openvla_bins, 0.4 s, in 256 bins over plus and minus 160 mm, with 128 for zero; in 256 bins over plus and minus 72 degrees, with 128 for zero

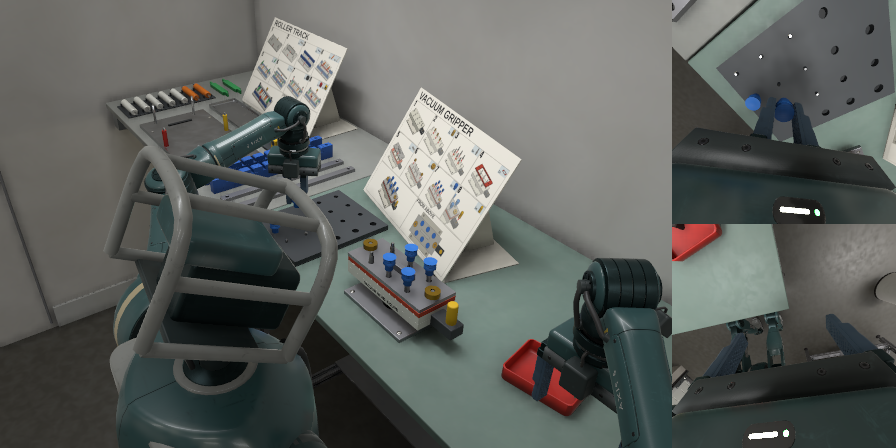R 299 242 766, 1 84 54, 57 44 -69, 110. L -90 -59 1432, 1 84 55, 99 8 -14, 23. Base. Camera 821, -1 -84 -54

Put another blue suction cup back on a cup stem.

128 128 128 128 128 128 255 175 132 74 128 128 128 31 128 128 128
